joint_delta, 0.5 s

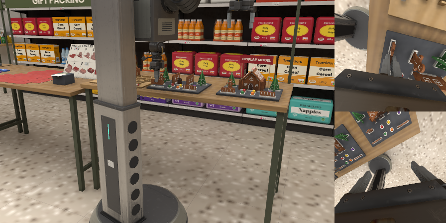R joints -30 140 34 126 -57 29 162, 423 -342 1245, 0 0 -100, 0 -100 0, 110. L joints 77 23 -114 120 -70 -25 110, 360 171 910, 0 0 -100, 97 26 0, 5. Torso joints 882. Base. Camera -988 -1056 1285, 73 62 -31, 65 -76 0

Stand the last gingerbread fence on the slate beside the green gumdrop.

R500500500500500500501500 L496501500497503497495495 B500500500
